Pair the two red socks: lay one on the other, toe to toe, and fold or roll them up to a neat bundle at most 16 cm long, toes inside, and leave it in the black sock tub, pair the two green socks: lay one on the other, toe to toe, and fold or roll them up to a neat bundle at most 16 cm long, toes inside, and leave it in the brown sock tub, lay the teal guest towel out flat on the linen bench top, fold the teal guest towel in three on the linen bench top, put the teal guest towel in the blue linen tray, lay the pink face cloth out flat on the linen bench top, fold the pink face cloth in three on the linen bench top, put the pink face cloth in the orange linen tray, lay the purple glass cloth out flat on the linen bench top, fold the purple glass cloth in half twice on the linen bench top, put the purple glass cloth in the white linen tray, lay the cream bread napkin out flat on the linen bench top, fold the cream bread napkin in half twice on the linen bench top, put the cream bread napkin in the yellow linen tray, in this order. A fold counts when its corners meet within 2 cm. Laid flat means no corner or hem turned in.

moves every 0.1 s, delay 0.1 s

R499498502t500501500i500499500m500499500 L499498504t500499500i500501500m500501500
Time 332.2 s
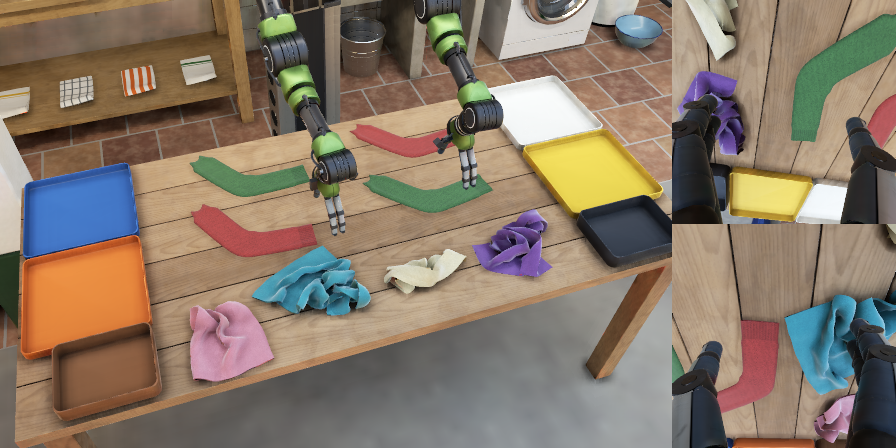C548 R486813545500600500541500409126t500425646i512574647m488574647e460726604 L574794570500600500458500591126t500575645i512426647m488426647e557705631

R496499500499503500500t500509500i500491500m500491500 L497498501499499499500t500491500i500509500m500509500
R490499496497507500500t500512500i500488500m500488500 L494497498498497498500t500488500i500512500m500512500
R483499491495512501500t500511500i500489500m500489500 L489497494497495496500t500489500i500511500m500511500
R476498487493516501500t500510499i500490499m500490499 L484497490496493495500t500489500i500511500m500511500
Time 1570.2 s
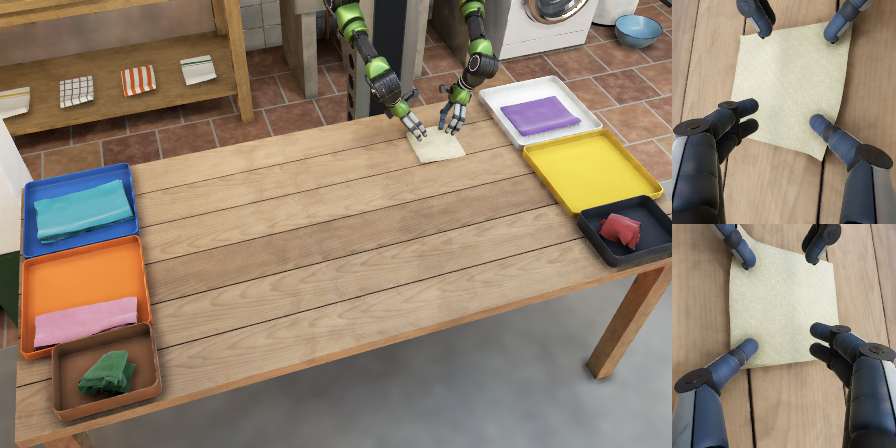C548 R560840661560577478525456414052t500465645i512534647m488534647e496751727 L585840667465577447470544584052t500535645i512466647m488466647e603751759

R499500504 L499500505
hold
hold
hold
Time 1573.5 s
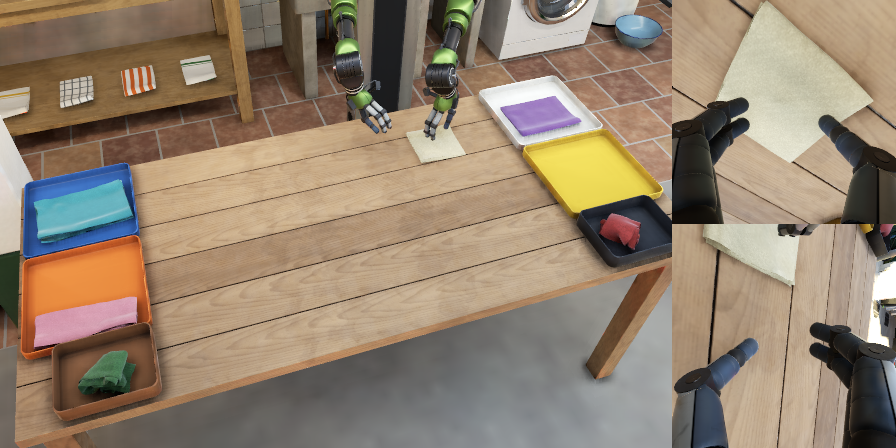C548 R526823646558571460541432439052t500465645i512534647m488534647e498749741 L577836659491599490569513571071t500545645i512456647m488456647e595747728

R478496496489494509500 L495506496506503494500
R483496497492495507500 L496504497505503495500
R490497499495497504500
hold
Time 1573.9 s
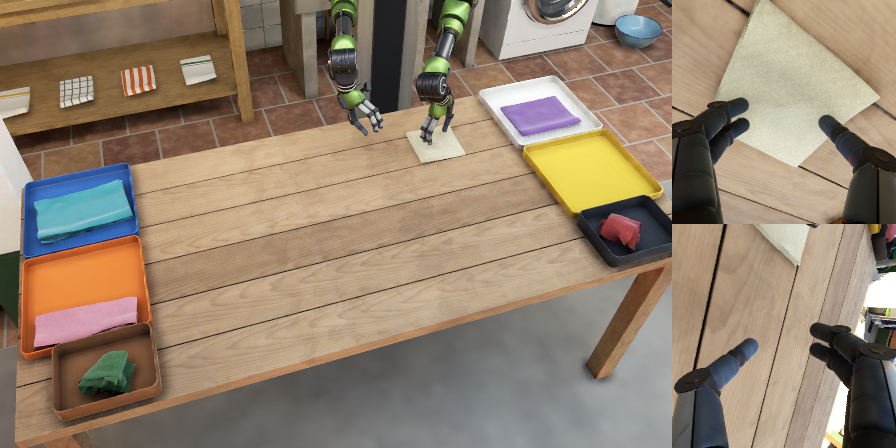C548 R519822644554571455552430451052t500465645i512534647m488534647e499748744 L575839657498600498572503569071t500545645i512456647m488456647e590743718

hold
R500499501499500501500
hold
hold
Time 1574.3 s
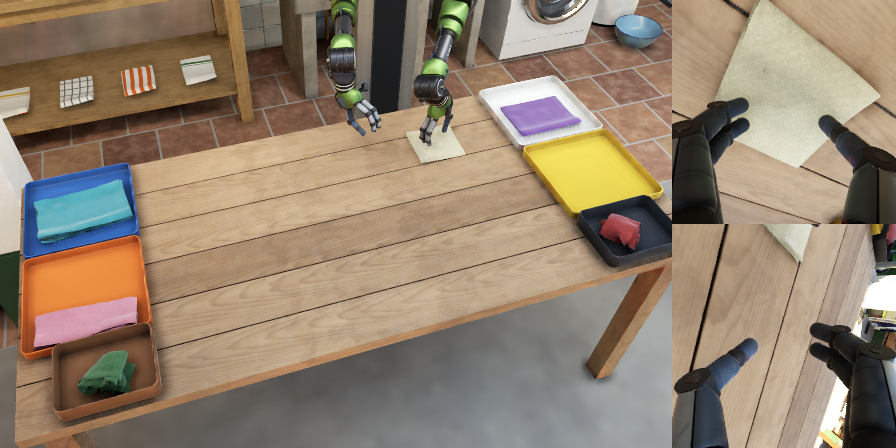C548 R518821644554571454553429453052t500465645i512534647m488534647e499748745 L575839657499600499573501568071t500545645i512456647m488456647e589742717

L501505501499500501500
L501509500
L501512500499500501500
L501512500
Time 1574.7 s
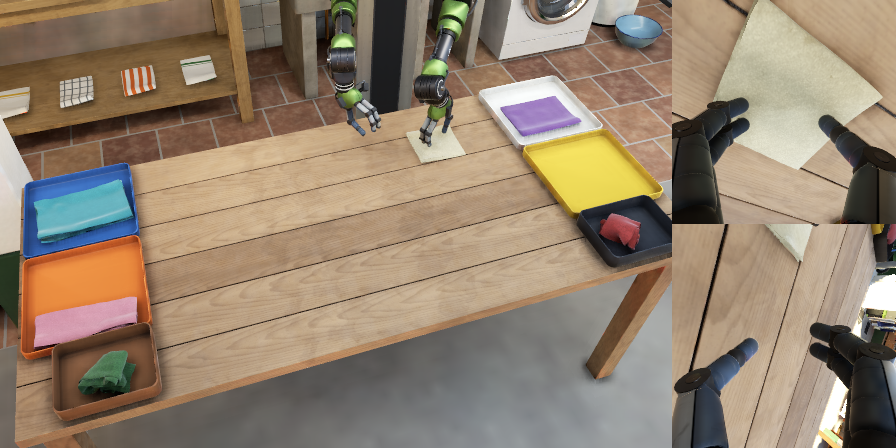C548 R518821644553571454554429454052t500465645i512534647m488534647e499748745 L575840657499600499573501568071t500545645i512456647m488456647e589741716

L501510501
L501508501
L500505501
L500504501
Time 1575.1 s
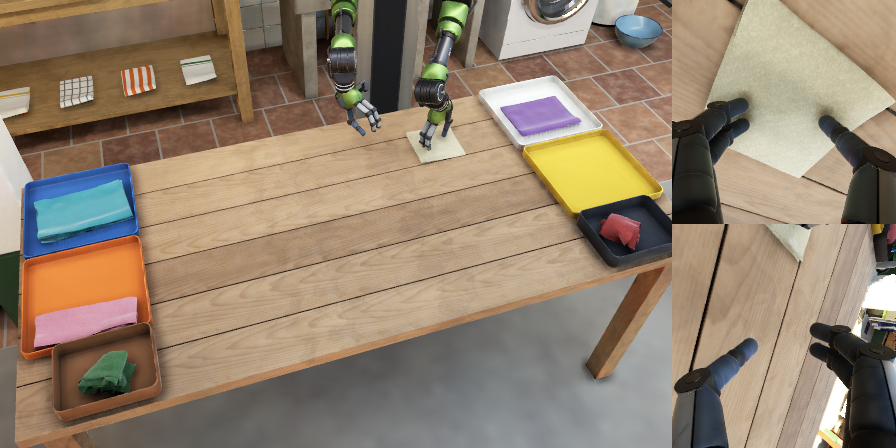C548 R518821644553571454554429454052t500465645i512534647m488534647e499748745 L575844657498600499573502568071t500545645i512456647m488456647e588740714

hold
Li500499500
L500501502500498501500
L500501503500496501500
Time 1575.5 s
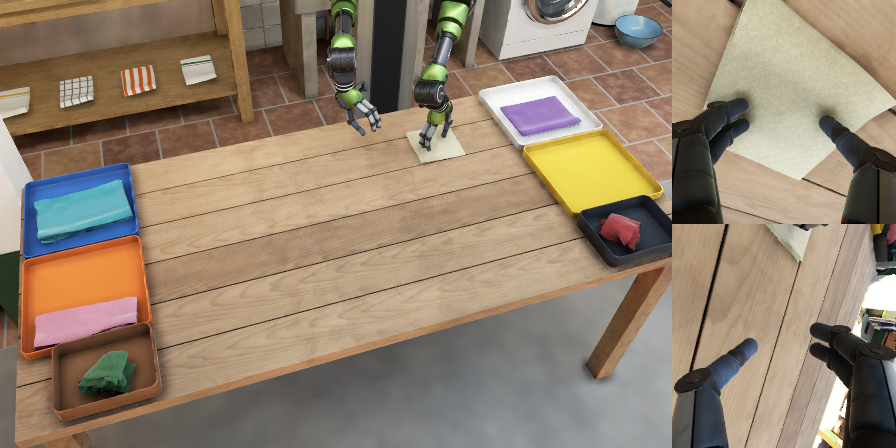C548 R518821644553571454554429454052t500465645i512534647m488534647e499748745 L575844657499600499573502568072t500545645i512456647m488456647e588739712

L500501504499493500500
L499501505499491500500
L499501507499488500500
L499501508500485501500
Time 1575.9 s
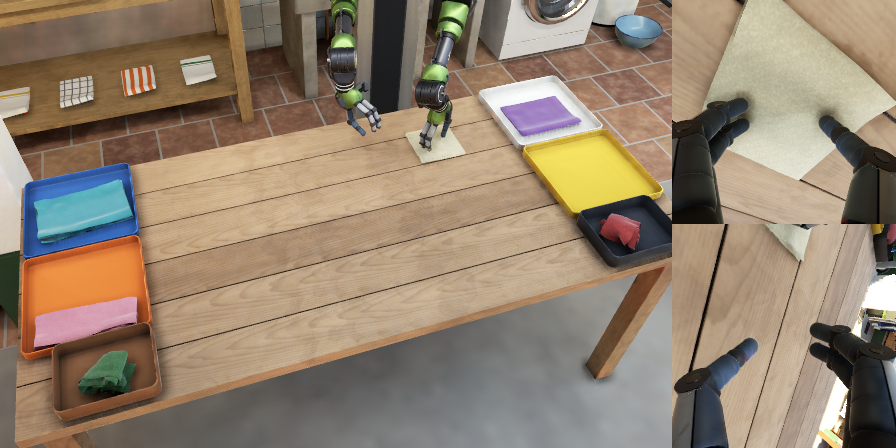C548 R518821644553571454554429454052t500465645i512534647m488534647e499748745 L575844657499600498569502573072t500545645i512456647m488456647e588740713

L499501509500482501500
L499501510500479501500
L498502512500477500500
L498502513500475500500i500499500
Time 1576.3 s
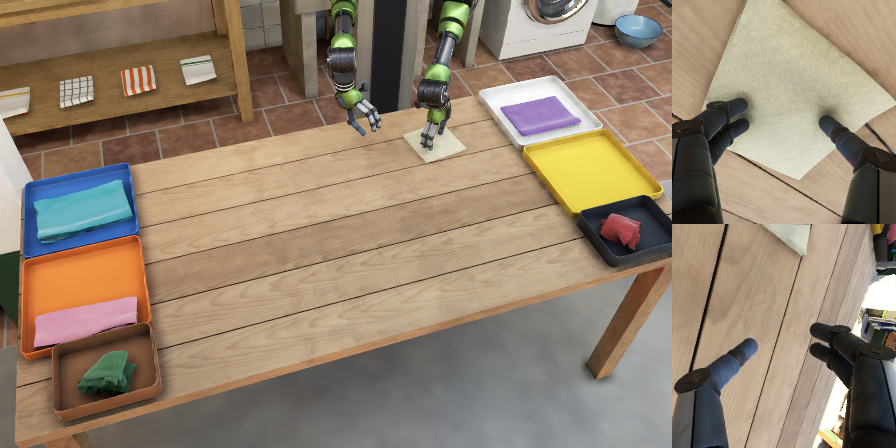C548 R518821644553571454554429454052t500465645i512534647m488534647e499748745 L575844659499600498555502584072t500545645i512456647m488456647e589740714

L498502513500474501500
L498501513500474501500t500501501i500499500
L498502513500474501500i500500499
L498502513500474500500
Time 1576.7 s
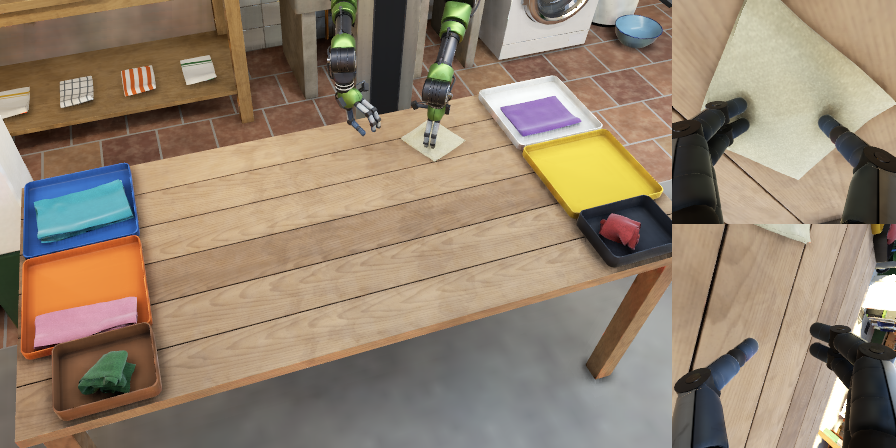C548 R518821644553571454554429454052t500465645i512534647m488534647e499748745 L574844663500600498530502595072t500545645i512455647m488456647e591742716

L498502513499475500500
L498502513499476500500t500502500
L498502511499479501500i500500501
L499502510499482501500
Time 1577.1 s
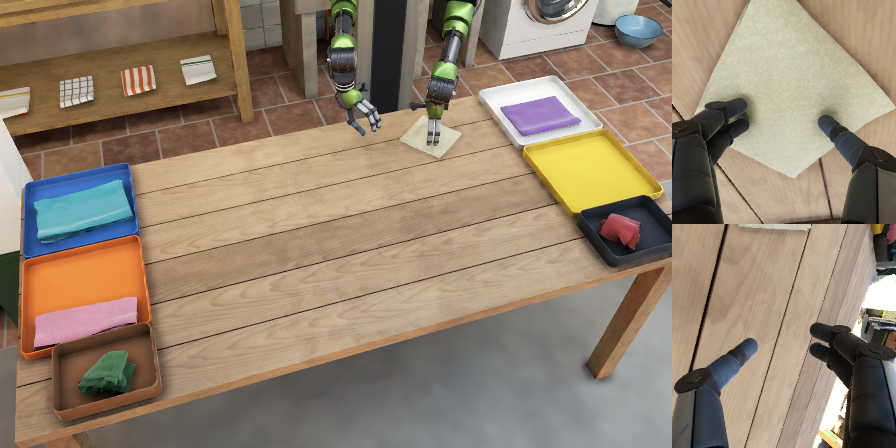C548 R518821644553571454554429454052t500465645i512534647m488534647e499748745 L573844666501600498503502600072t500545646i512455646m488456647e593744721

L499502507499488501500
Lt500502500i500501500
hold
hold
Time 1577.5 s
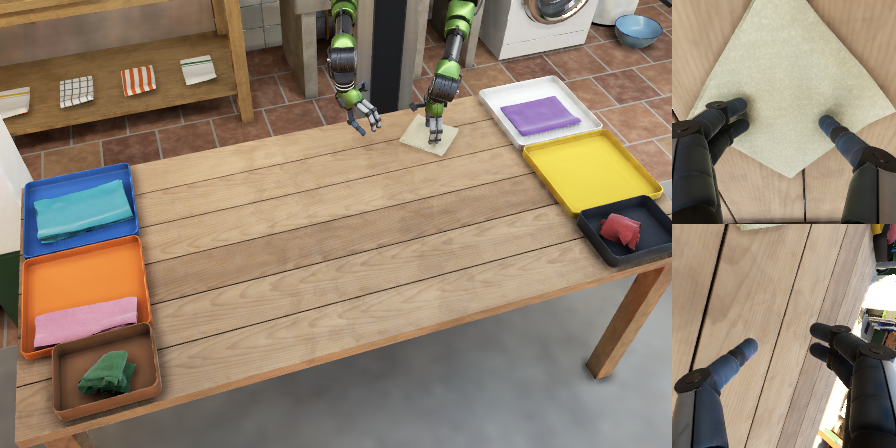C548 R518821644553571454554429454052t500465645i512534647m488534647e499748745 L573844668500600498488502599072t500545646i512455647m488456647e595745724

hold
L500502503499497500500
L499501504499494500500
L499501506499490500500
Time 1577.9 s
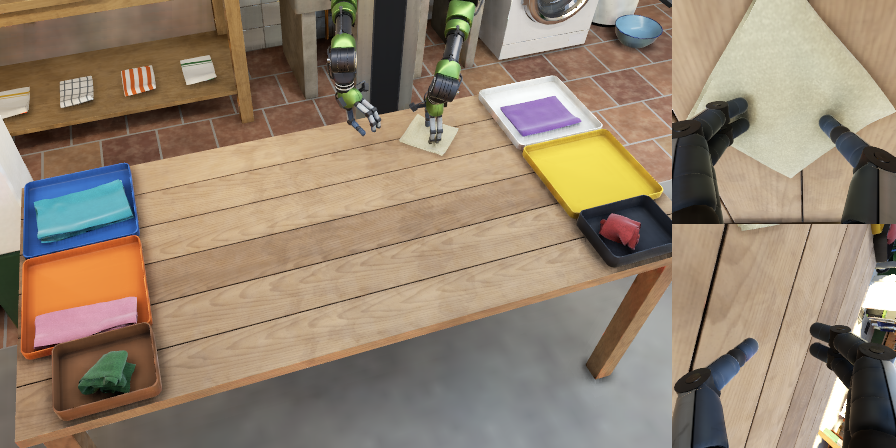C548 R518821644553571454554429454052t500465645i512534647m488534647e499748745 L573844668500600498485502599072t500546645i512456647m488456647e595745724

L499501507499486500500
L498502509499481500500
L498502511499478500500
L498502512500476500500
